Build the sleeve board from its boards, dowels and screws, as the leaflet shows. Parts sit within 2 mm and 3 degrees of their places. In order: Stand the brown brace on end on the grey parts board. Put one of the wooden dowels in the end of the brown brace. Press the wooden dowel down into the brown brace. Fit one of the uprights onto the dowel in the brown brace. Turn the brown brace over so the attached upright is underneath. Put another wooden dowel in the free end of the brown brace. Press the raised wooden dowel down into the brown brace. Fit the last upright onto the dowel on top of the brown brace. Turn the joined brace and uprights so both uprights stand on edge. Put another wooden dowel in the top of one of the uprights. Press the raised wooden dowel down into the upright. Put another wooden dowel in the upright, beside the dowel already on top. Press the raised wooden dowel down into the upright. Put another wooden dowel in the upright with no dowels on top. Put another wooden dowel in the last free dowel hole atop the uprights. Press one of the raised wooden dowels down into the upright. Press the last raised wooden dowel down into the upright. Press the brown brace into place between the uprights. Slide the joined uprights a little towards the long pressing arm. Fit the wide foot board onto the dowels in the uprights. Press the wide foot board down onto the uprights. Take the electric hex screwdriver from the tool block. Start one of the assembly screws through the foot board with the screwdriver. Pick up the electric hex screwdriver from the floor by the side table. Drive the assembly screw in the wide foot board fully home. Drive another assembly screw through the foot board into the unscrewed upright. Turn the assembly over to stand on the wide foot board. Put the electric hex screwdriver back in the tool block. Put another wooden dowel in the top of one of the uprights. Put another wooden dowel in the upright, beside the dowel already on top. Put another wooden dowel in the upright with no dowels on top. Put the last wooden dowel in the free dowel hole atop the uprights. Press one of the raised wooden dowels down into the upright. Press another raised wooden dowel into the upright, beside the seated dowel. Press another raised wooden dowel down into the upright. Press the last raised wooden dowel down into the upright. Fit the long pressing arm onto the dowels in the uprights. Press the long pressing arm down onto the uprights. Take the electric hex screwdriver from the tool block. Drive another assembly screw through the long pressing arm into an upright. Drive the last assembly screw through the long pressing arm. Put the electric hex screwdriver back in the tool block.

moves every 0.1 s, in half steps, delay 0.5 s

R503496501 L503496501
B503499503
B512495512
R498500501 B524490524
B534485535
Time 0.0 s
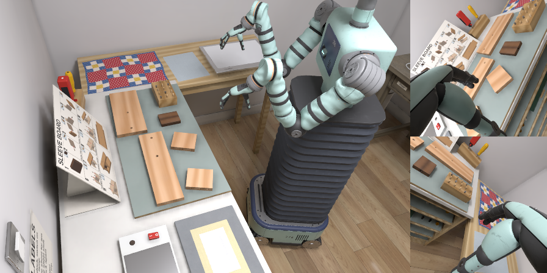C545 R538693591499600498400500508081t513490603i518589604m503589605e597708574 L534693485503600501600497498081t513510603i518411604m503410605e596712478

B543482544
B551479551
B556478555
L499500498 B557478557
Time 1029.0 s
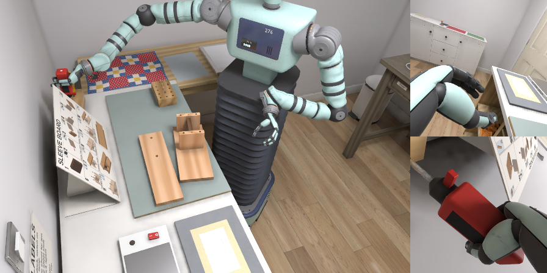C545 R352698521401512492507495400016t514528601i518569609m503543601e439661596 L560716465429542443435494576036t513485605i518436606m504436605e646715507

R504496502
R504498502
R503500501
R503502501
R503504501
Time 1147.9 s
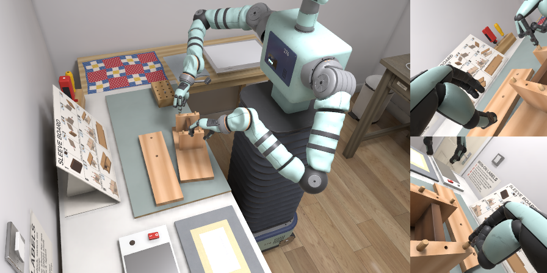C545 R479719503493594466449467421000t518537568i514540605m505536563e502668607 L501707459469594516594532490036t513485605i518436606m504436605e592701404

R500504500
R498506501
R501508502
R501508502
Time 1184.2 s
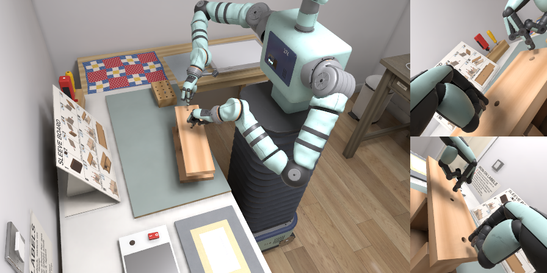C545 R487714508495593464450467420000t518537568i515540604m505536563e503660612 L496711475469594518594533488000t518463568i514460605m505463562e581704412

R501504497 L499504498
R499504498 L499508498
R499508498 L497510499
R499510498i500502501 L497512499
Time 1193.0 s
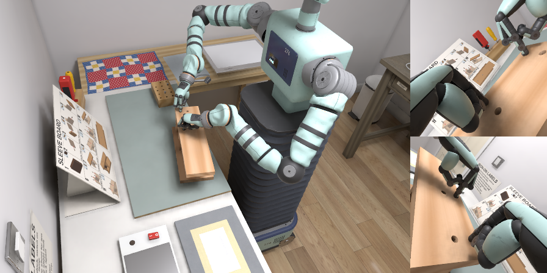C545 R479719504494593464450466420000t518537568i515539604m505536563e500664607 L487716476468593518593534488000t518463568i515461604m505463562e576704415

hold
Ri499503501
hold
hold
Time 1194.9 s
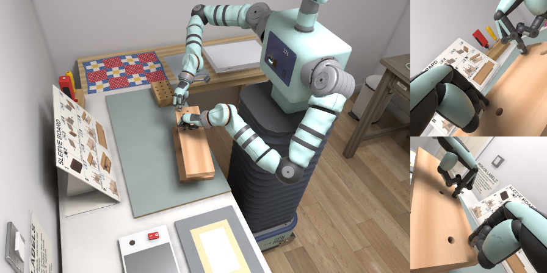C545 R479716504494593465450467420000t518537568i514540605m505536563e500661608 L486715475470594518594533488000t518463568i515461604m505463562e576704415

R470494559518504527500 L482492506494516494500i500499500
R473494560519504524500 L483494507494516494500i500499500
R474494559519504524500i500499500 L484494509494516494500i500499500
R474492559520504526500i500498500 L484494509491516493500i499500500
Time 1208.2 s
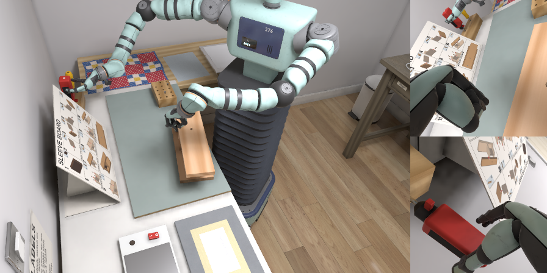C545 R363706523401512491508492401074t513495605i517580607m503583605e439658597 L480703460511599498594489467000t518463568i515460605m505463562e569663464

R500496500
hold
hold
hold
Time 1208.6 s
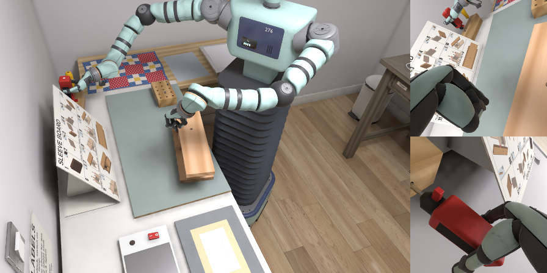C545 R358707522401512491508492401074t513495605i517580607m503583605e439660594 L480703460511599498594489467000t518463568i515460605m505463562e569663464

R500496500
R497496502
R492496502
R488496503
R488498500
R488498500
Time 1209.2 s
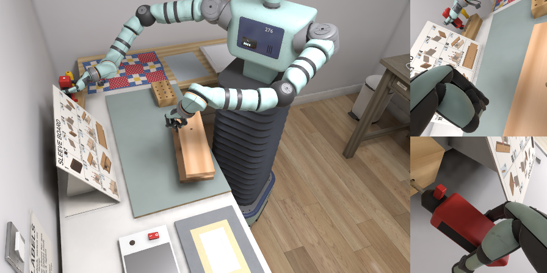C545 R357707522401512491508492401074t513495605i517581607m503583605e439660593 L480703460511599498594489467000t518463568i515460605m505463562e569663464

R492496502
R497496502
Rt500502500i500504499m500499500
Rt500515502i500496501m500495500
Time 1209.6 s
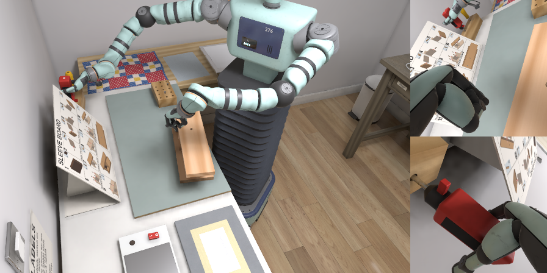C545 R354707522401512491508491401074t513495605i517581607m503583605e439662592 L480703460511599498594489467000t518463568i515460605m505463562e569663464

Rt501527501i500487502m500490500
Rt501529500i500483502m500490500
Rt501523498i500485501m500492500
Rt502531491i499476498m500489499
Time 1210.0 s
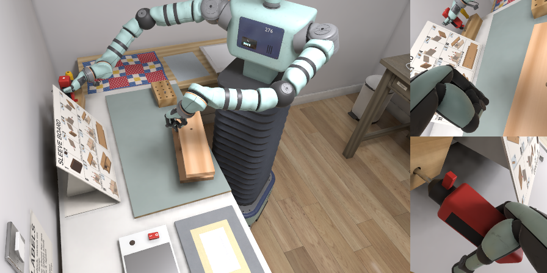C545 R352707522401512491508492401074t513496605i517582607m503583605e439662590 L480703460511599498594489467000t518463568i515460605m505463562e569663464

Rt502530489i499474496m500489498
Rt503530485i499469492m500482496
Rt504531479i500464482m500480494
Rt504530481i500467484
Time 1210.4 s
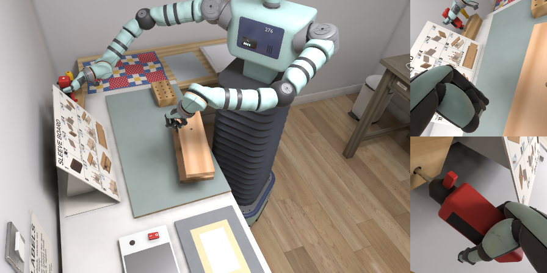C545 R352707522401512491508492401041t513519606i517571608m503574605e439662590 L480703460511599498594489467000t518463568i515460605m505463562e569663464

Rt504528483i500473487m500493498
Rt503526486i500480493
hold
Rt503527484i498482494
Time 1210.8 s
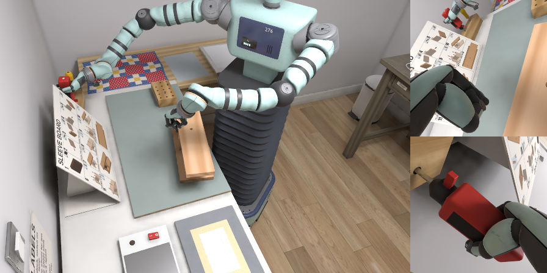C545 R352707522401512491508491401013t514531602i517559606m503555602e439662590 L480703460511599498594489467000t518463568i515460605m505463562e569663464

hold
hold
hold
hold
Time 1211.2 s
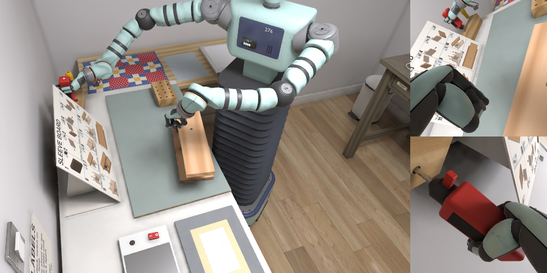C545 R352707522401512491508491401007t513531601i518554602m503548600e439663590 L480703460511599498594489467000t518463568i515460605m505463562e569663464

hold
hold
hold
hold
R507490500
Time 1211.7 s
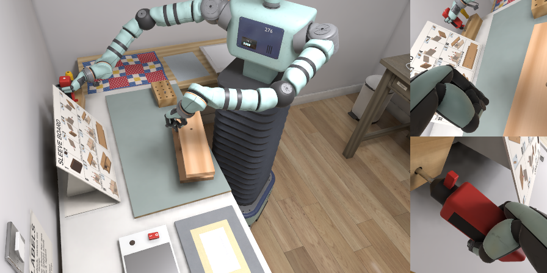C545 R352708522401512491508492401008t513531601i515554602m503548600e439662590 L480703460511599498594489467000t518463568i515460605m505463562e569663464

hold
R506490499
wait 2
R505490501
R505486501
R505480501
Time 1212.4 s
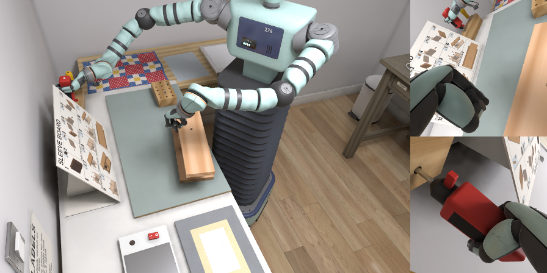C545 R352707522401512491508492401008t513531601i515554602m503548600e439662591 L480703460511599498594489467000t518463568i515460605m505463562e569663464

R505476501e496484498
R505472501
R505470501
R504470502t503528484i502480493
R504468502
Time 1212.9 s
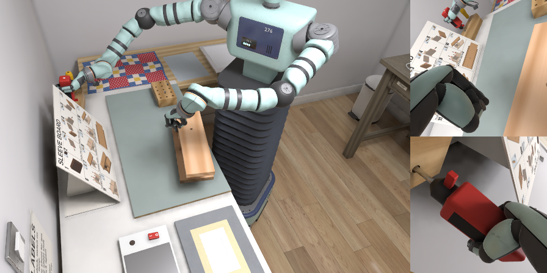C545 R352706522401512491508492401008t513531601i515554602m503548600e439661591 L480703460511599498594489467000t518463568i515460605m505463562e569663464

R505464501
R505460501
R505458501t503527485i498482494m500499500
R506460503
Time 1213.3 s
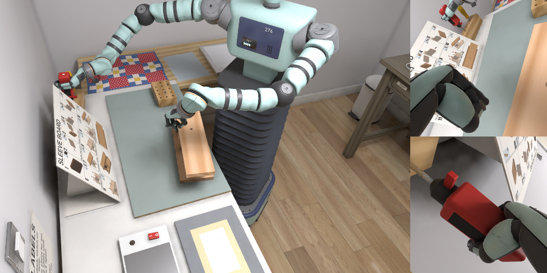C545 R352701522401512491508492401008t512531601i515554602m503548600e438657593 L480703460511599498594489467000t518463568i515460605m505463562e569663464

R506468503
R503476501i500481494m500498499
R502472499
R505462501
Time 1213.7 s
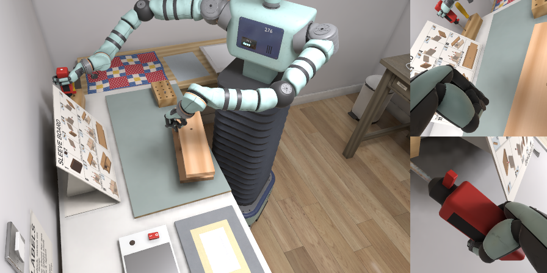C545 R352693522401512491508491401007t513531601i518554602m503548600e438652595 L480703460511599498594489467000t518463568i515460605m505463562e569663464

R515456505
R526456508499498498500
R538466513m501498498
R544478516500496500500
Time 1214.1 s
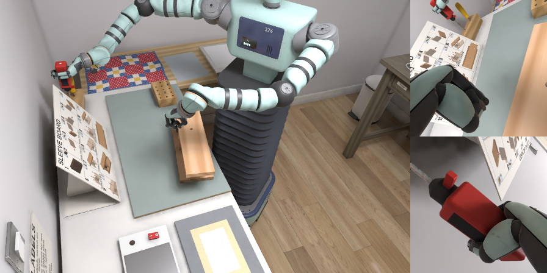C545 R352689522401512491508491401007t512531601i518554602m503547600e438649597 L480703460511599498594489467000t518463568i515460605m505463562e569663464

R549486516
R549488516500496500500
R549488516
R550488515500496500500
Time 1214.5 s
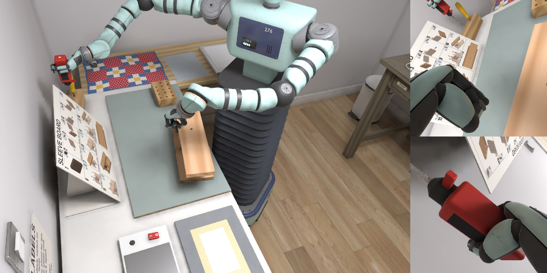C545 R355681523401513491508491401007t512531601i518554602m503547600e439642602 L480703460511599498594489467000t518463568i515460605m505463562e569663464

R551490516
R551490516499496498500t504526486m500498499
R553490515
R550490515500496500500
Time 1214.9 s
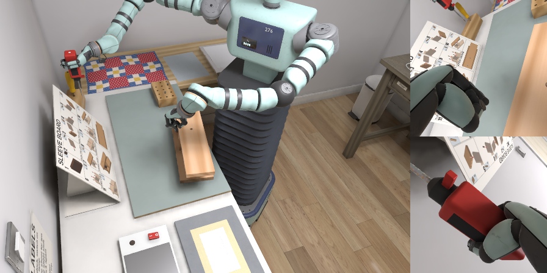C545 R367678527402512488511491401006t512531601i519554602m504546598e442636608 L480703460511599498594489467000t518463568i515460605m505463562e569663464

R549490516
R549490516500496500500
R546490515i498482494m500497498
R539492514500498500500
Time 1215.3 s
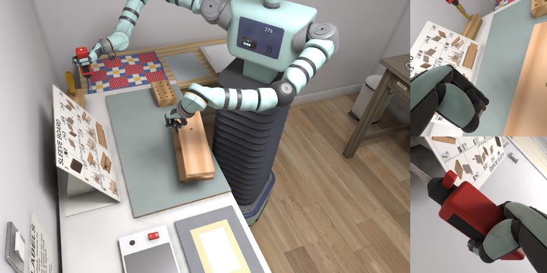C545 R376677530402513485514491401007t512531601i519554602m504546598e445630614 L480703460511599498594489467000t518463568i515460605m505463562e569663464

R528492509500498500500
R519492505
hold
R505496501
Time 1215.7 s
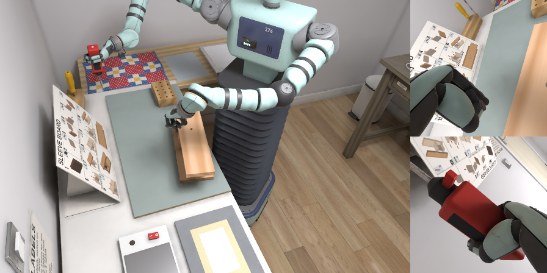C545 R388676534402512483516491402006t513531601i518554602m504546598e448625617 L480703460511599498594489467000t518463568i515460605m505463562e569663464

hold
hold
hold
hold
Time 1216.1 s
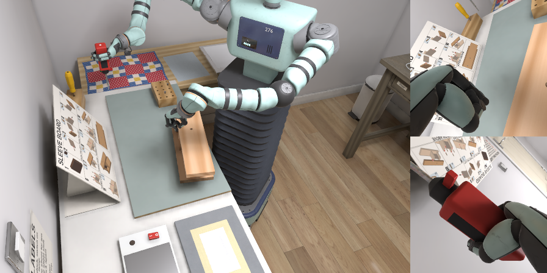C545 R391675535402512482517491402006t513531601i517555602m504545597e449623618 L480703460511599498594489467000t518463568i515460605m505463562e569663464

R503496501
hold
Rt504525487i500481494m500497498
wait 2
R504496500
R505496497502498499500 B500500499
R505494493 B500500497
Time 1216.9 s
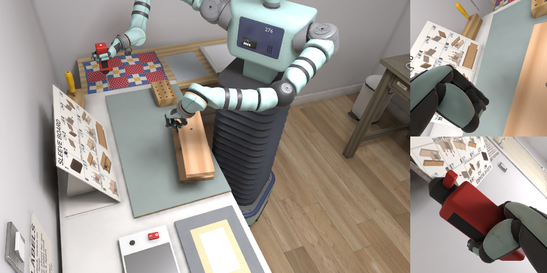C545 R391675535402512482517491402006t513531601i517555602m504545597e449623618 L480703460511599498594489467000t518463568i515460605m505463562e569663464

R504494491500498500500 B500500496
R505496488 B500501494
R504494484499496498500 B500501492
R507494480 B499501491
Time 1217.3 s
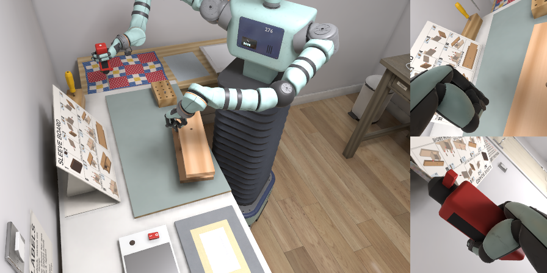C545 R391676535403513481518492402006t513531601i519554602m504545597e449624618 L480703460511599498594489467000t518463568i515460605m505463562e569663464

R506494478500496500500 B499501490
R505494474500494500500m500496498 B500501489
R505494469500494500500 B500501487
R506496466500494500500 B499502486
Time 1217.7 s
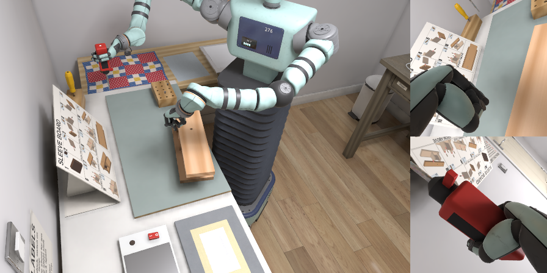C545 R391676535403513482517492402006t513531601i519554602m504545597e450625619 L478703461511599498593489465000t518463568i515460605m505463562e567663464

R507496464500494500500 B499502485
R508492463500494500500 B500502483
R509494460500492500500 B500502482
R507494457500492500500e484514477 B499502482
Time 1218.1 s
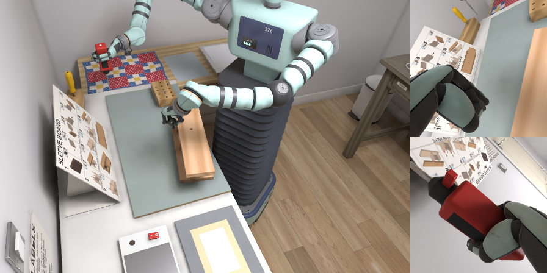C545 R391675535403513481518491402006t513531601i519554602m504545596e450628621 L476702464511599497592489462000t518463568i515460605m505463562e564663464

R507496457499492498500 B499502481
R508494454499492498500 B499502479
R508496451502492499500 B499502479
R508494451502490499500 B499502479
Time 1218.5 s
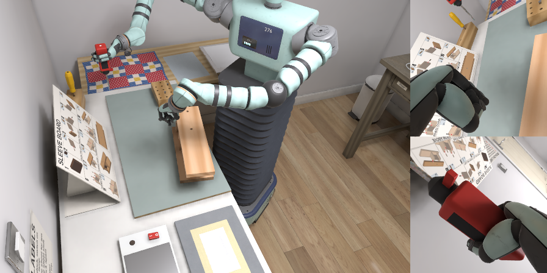C545 R391675535402512481518492402006t513531601i519554602m504545596e452632624 L472702469511599497590489458000t518463568i515460605m505463562e560663464

R509494448500490500500 B499502478
R508494447500490500500 B500502477
R508494447499490498500 B500503476
R509494444499490498500 B499503476
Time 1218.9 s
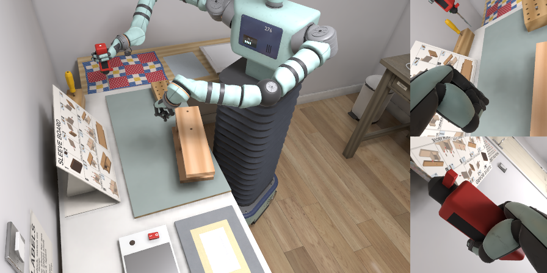C545 R391676535403513482517492402006t513531601i519554602m504545596e453636626 L467703476511599496587489451000t518463568i515460605m505463562e555663465

R511494443500490500500 B499502476
R510494446500490500500 B499502476
R508496447500490500500e483512463 B499503476
R509494444500490500500 B499503476
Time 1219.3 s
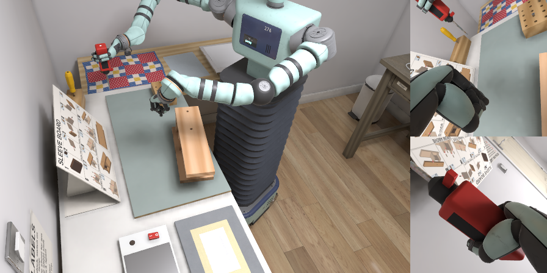C545 R391676535403513481518492402006t513531601i519554602m504545596e455640627 L463703482510599495584489446000t518463568i515460605m505463562e550663465

R509494444500490500500 B499502477
R509492444500490500500 B499502477
R508494447502490499500 B499503477
R509496448501490497500 B499503477
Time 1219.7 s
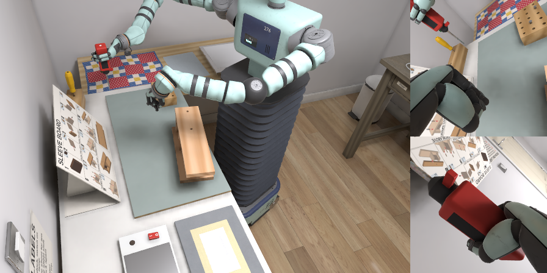C545 R391676535403513481518491402006t513531601i519554602m504545596e458644628 L459703490510599494579489440000t518463568i515460605m505463562e544663466

R509494448499492498500 B499502478
R508494451500492500500 B500502479
R508496454500492500500 B500502479
R507496452500492500500e488506463 B499502480
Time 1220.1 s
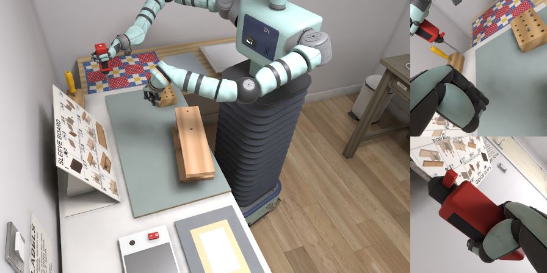C545 R391676535403512481518492402006t513531601i519554602m504545596e461647628 L455703497509599494575489434000t518463568i515460605m505463562e538663468

R506494455500492500500 B499502481
R510492457500492500500t504525487m500496497 B499502482
R509494460500492500500 B499502483
R507494464500494500500 B500502484
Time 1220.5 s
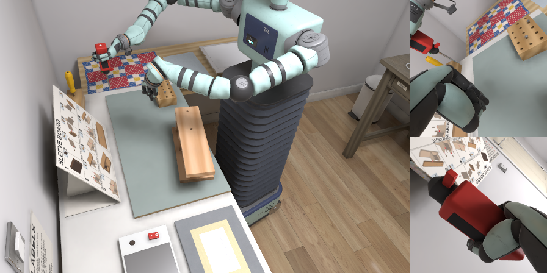C545 R391676535403513481518491402006t513531601i519554602m504545596e464649627 L452703506509599493569489429000t518463568i515460605m505463562e533663470

R508494465501494497500 B500502485
R506496466501494497500 B499501486
R506494471500496500500 B499501488
R507494477500496500500 B500501489
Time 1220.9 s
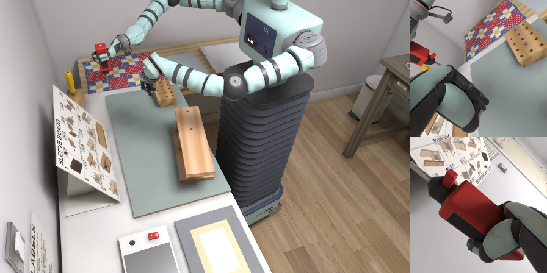C545 R391676535403512481518491402006t514531601i519554602m504544596e467651626 L450703512509599493566489425000t518463568i515460605m505463562e529663472

R507494477500496500500 B500501490
R504496479500496500500 B500501492
R504496484 B500501494
R506494487500498500500 B500501495
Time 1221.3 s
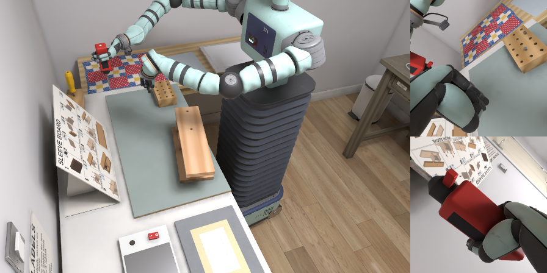C545 R391676535403513481518491402006t514531601i519554602m505544595e469652626 L449703517508599492562489423000t518463568i515460605m505463562e526663474

R506494490 B500500496
hold
B500500499
hold
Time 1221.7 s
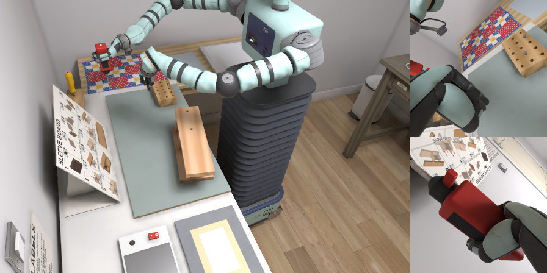C545 R391676535403513481518491402006t514531601i519554602m505544595e470653625 L448703520508599492560489421000t518463568i515460605m505463562e524663475

hold
hold
R510494501500498500500
R514496504500496500500 L504500500
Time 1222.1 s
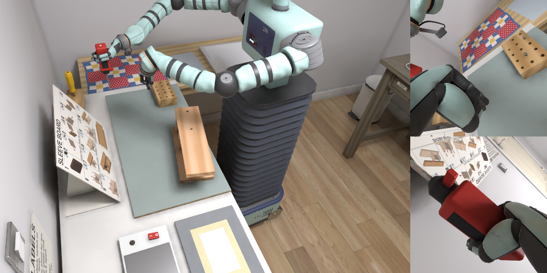C545 R391676535403512481518491402006t514531601i519554602m505544595e470653625 L448703521508599492559489420000t518463568i515460605m505463562e524663475

R523496507500494500500 L504502500
R534494510500490500500 L504502500
R545496513500486500500 L504504500
R554496513500484500500 L503508498
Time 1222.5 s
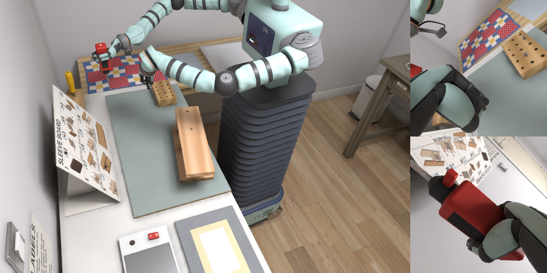C545 R392676536403512481518491402006t514531601i519554602m505544595e470653626 L448703521508599492559489420000t518463568i515460605m505463562e524663475

R560496516500480500500 L503510498
R563496516497478499500 L503510498500498500500
R565496515497478499500 L504510500
R565496515500478500500 L506510499
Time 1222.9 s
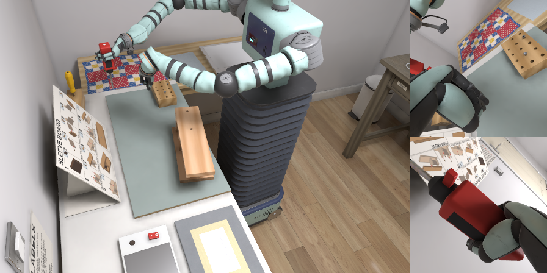C545 R397676537404512475524491403006t514531601i519554602m505544595e473655632 L447704521508599492559489420000t518463568i515460605m505463562e524664475

R563498516501478502500 L505512497498500501500
R564498518498478501500 L503512498
R565498520498478501500e550576522 L503512498
R565500520498480501500 L504510500
